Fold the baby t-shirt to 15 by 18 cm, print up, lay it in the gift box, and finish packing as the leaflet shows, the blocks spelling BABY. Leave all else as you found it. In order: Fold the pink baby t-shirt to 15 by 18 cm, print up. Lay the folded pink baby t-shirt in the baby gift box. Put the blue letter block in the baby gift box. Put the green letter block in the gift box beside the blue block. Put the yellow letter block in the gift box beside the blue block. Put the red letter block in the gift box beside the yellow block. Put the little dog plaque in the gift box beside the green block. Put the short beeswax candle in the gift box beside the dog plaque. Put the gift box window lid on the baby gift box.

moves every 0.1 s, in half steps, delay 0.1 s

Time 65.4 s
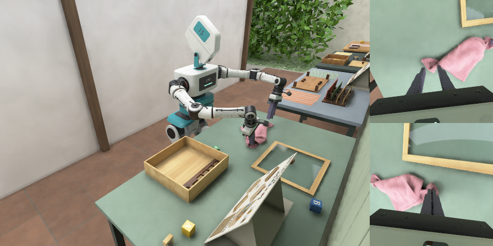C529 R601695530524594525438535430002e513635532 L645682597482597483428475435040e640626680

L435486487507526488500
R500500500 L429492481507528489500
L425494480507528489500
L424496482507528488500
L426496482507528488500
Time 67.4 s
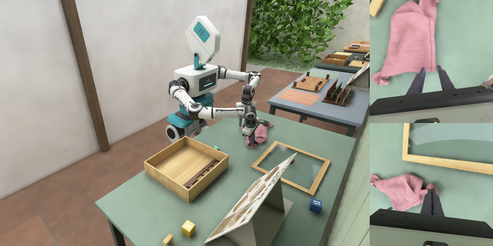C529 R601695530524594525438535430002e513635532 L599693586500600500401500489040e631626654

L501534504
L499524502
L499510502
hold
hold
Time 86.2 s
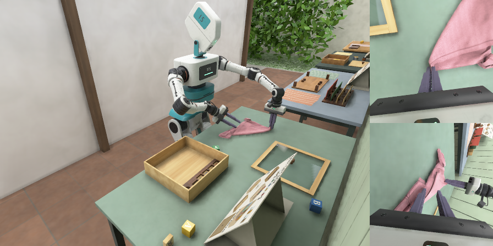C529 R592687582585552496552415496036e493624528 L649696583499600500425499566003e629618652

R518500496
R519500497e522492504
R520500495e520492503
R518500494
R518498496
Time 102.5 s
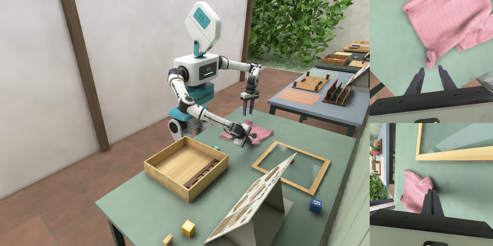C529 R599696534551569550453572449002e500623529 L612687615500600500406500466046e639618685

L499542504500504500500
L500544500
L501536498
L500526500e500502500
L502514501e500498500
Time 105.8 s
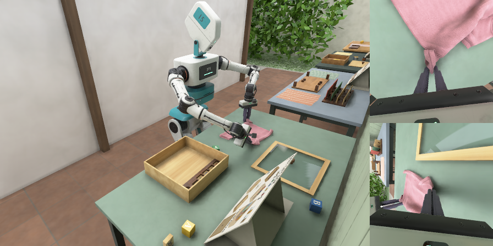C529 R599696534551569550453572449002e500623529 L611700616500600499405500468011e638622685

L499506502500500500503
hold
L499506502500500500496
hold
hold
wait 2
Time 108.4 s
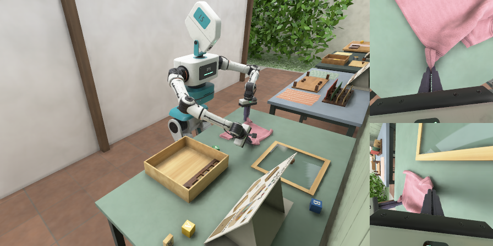C529 R600696534551569550453572449002e500623529 L611697617500600499407500464004e638621687

L500492506502494501500
L501492504500494500500
L498492506498494501500
L498492508499494502500
L497494510499492502500
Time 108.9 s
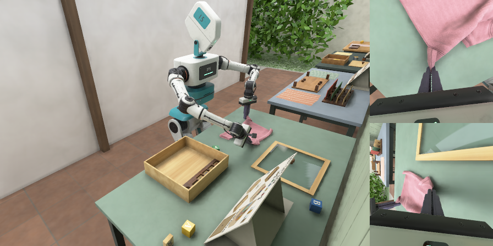C529 R599696534551569550453572449002e500623529 L611695619499600499409499459004e638620689

L497496510499492502500
L497496510499492504500
L497496510497492503500
L497498510498494501500
L497498510499494502500
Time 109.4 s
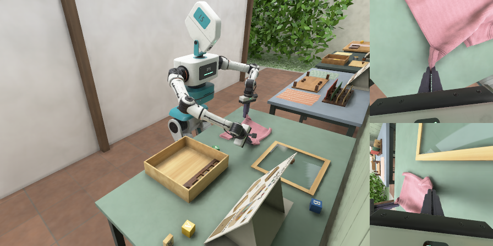C529 R599696534551569550453572449002e500623529 L610693622497600498412497453004e638620693

L495498509499492502500
L497500512499492502500
L499500512498494501500
L497500510497494503500
L497500510499494504500
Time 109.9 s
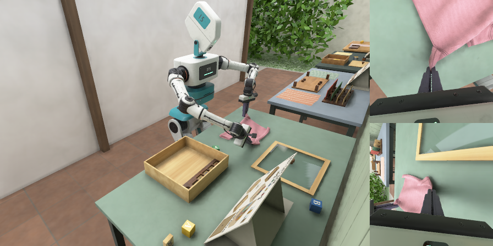C529 R599696534551569550453572449002e500623529 L609693625496600496415494447004e638620698

L497500510499494502500
L497500510499494502500
L497500512499494502500
L497500512498494501500
L497500510498492501500
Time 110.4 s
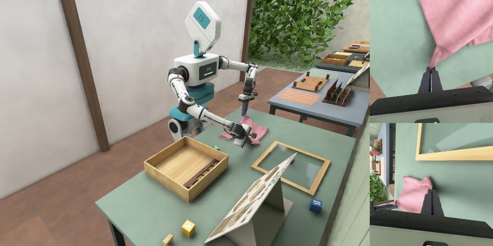C529 R600696534551569550453572449002e500623529 L608693627494600495418492443004e638620702

L497500510499492504500
L497498512499494504500
L499498512498494501500
L499500510498492501500
L497500510499492502500
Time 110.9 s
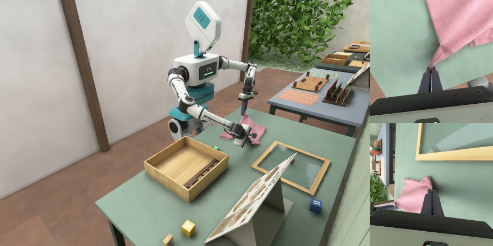C529 R600696534551569550453572449002e500623529 L608693630492599492423489438004e637619707

L497500510499494502500
L497500510499494502500
L497500512499492504500
L499500512497492503500
L497500510498494501500
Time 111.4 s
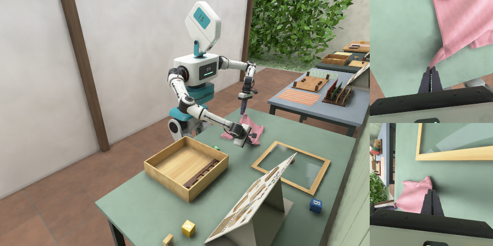C529 R600696534551569550453572449002e500623529 L607693633491599490427487433004e636619711

L497500510499494502500
R501500498 L497500512499492502500
L497500512499492502500
L499500512499494502500
L497500512497492503500
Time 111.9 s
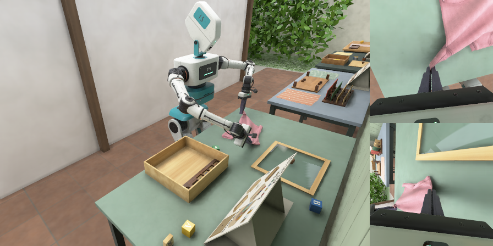C529 R600696534551569551453572449002e500623529 L606693635490599489432485429004e635618715

R500500500 L501500496500500500500
hold
hold
hold
hold
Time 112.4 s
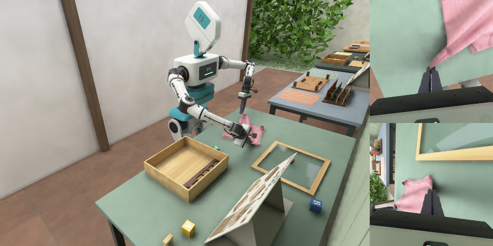C529 R600696534551569551453572449002e500623529 L606693635489599489432484428004e635618715

hold
hold
hold
R501500498500500500518 L500500500499498502500
hold
R500500500
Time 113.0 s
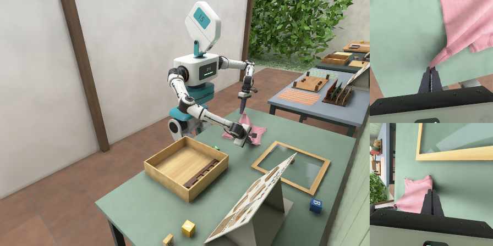C529 R600696534551569551453572449002e500623529 L606693635489599488433484428004e635618715

hold
hold
hold
R498496499498496499510
R495488497494492500500
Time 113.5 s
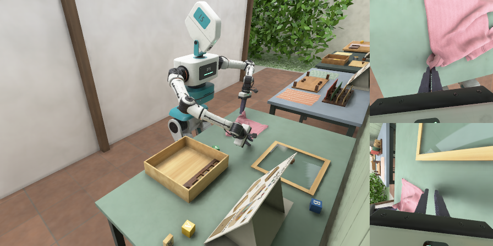C529 R600696534551569551453572448029e500623529 L606693635489599488433484428004e635618715

R491478494490484499510
R487472494486476498500
R486472505484472500500
R486480521483470502500
R484486535483470502500
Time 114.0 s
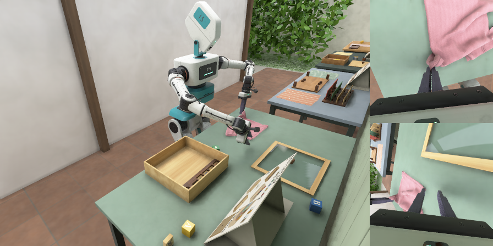C529 R597690534542575551466565432040e502617528 L606693635489599488433484428004e635618715

R486490546481470501500
R487494550481472501500e503472497
R487496550483472502500e511474499
R487494548483470502500e512478501
R488494546483470502500e516480502
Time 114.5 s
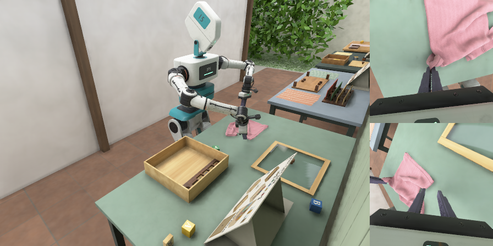C529 R593688547527585546487550415040e503611528 L606693635489599488433484428004e635618715

R488494546483470502500e515482504
R488496546483470502500e519480505
R488496546483470502500e523474506
R488496546483470502500
R488492546483472502500
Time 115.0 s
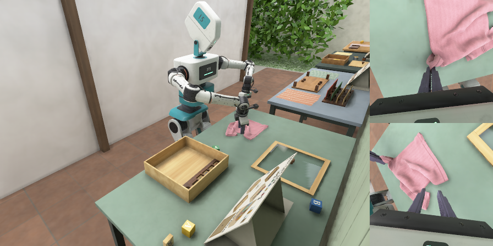C529 R590686560513592536513535407040e508604529 L606693635489599488433484428004e635619715

R487492548483472502500
R488492546483470502500
R490494545483470502500
R490494545483470502500
R490494545483470502500
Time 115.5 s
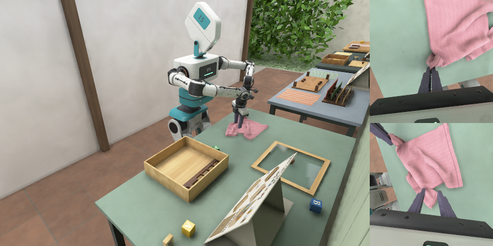C529 R587684573504597522539519410040e517599533 L606693635489599488433484428004e635619715

R492496545483472502500
R491500547483472502500
R491508543483472502500e542480530
R494524538487472501500
R497540532490474497500
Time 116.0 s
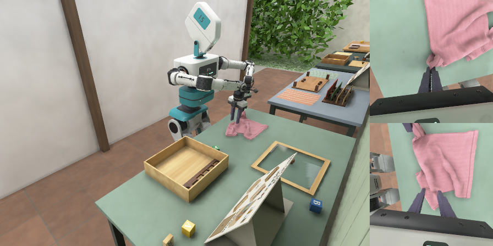C529 R585685586498600506563506422040e528595541 L606692635489599488433484428004e635618715

R497558528493476496500
R496560524497480495500
R497552518499486496500
R499536510499490498500
R499516504
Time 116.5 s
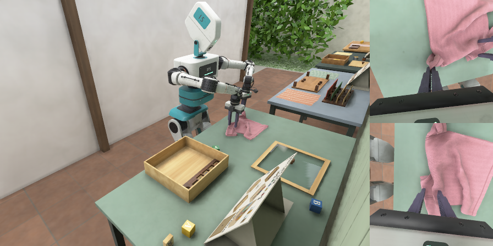C529 R584699593501600501576500435040e533602544 L606693635489599488433484428004e635618715

hold
hold
R498494501500500500490
R497484503500498500490
R497474510500494500490e501478502
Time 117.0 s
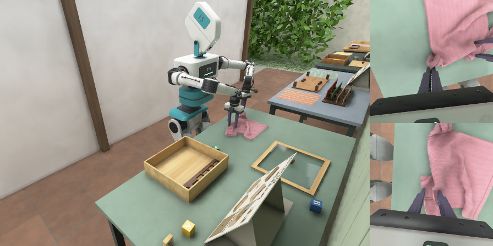C529 R584699593501600500577499437040e533601544 L606693635489599488433484428004e635618715

R498470516500492500500
R495482528500488500500
R491498535500486500504
R492514531500488500500
R496524522500492500500
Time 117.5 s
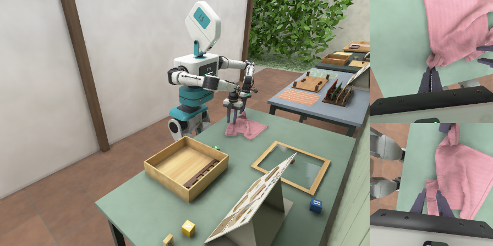C529 R582695600502600500584499445034e536599547 L606693635489599488433484428004e635618715

R499526510
R501522502
R500512500
hold
hold
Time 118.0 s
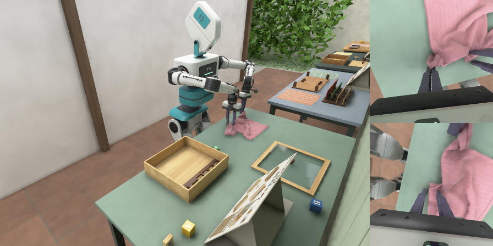C529 R582700602502600500585499447034e537601548 L606693635489599488433484428004e635618715

hold
hold
R500504500
R500504500501500502492
hold
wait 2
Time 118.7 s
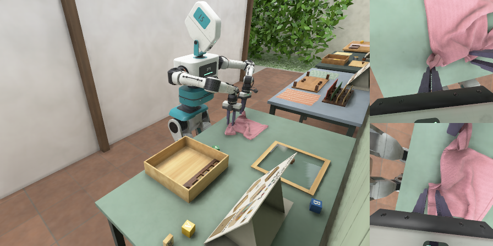C529 R582700602501600501585499447026e537602548 L606693635489599488433484428004e635618715

R498506499500500500492
hold
R496504501
hold
R498504501501500502497
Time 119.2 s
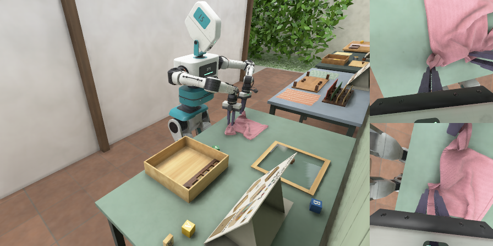C529 R582700602502600500585498447018e537602548 L606693635489599488433484428004e635618715

R498506501501500502496
R498506501501500502492
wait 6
R496504501
hold
R496506499
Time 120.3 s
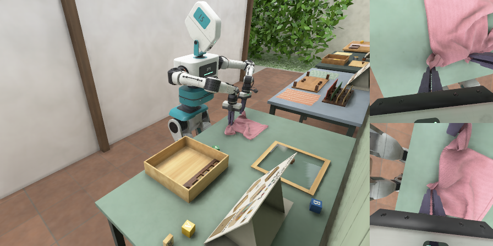C529 R582700602502600501585499447007e537602548 L606693635489599488433484428004e635618715

hold
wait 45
R495488495501502498500 L504486499496500501500
R490468489502504494500 L511468499491498502500
R491444481505504489495 L515452498489498503500
R490428475506506487500 L518442496487498503500
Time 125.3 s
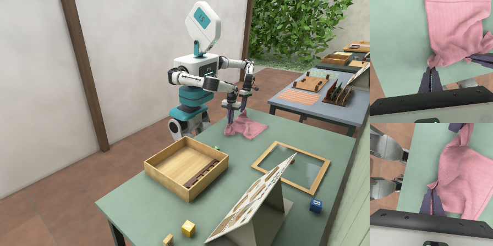C529 R581693599507600502584496445006e532598543 L609686635488598482433479428004e634615720

R489422472504508485500 L518436496486498505500
R489422472504508485500e437454464 L520434495486498507500
R493422471506506487500e437456471 L525432490486500505500
R501422471504506486500 L528432487485500502500
R511424466499508487500 L532434480486500498500
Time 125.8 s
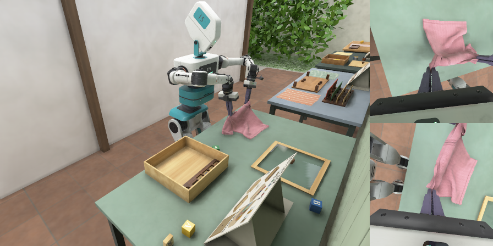C529 R579670591522597506578486439003e514586534 L615667632485594469435467432004e630609728

R521426462497508489500 L538434473487500494500
R531430461495506488500 L540436467486500492500
R536432458495506488500 L540438465486500490500
R536430458495508488500e479468503 L543436464486500490500
R535428455493508488500 L543434462486500490500
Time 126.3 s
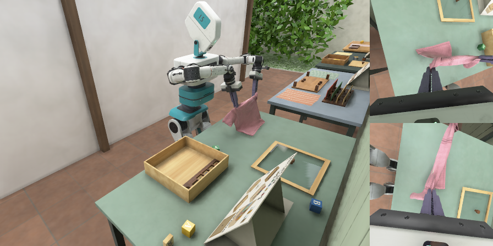C529 R588650580533594500572475435003e506578533 L626649623491590457432463437004e632606725

R535428454493506488500 L541436461486500490500
R533430453493506486500 L542436459486500490500e513486476
R535432454493508486500 L542434459486500490500e513484476
R537432454493508488500 L541432461486500490500e509488473
R540436453493508488500 L545438462487500488500e509490475
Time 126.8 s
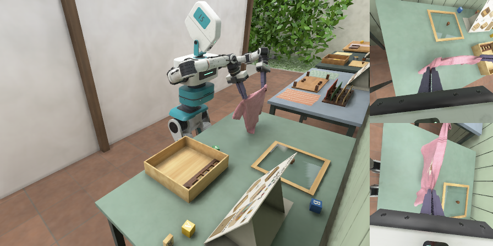C529 R598629567545589493563463432003e502572534 L637631612499584446428462442004e635603718

R544442452492506485500 L549448464485500486500e508492479
R554452446488506484500 L555458457483500485500e505494481
R563460442484508483500 L559468452484498483500
R567464442484508483500e522492512 L559472450484498481500
R565464445484506483500e520488512 L555474450484498481500
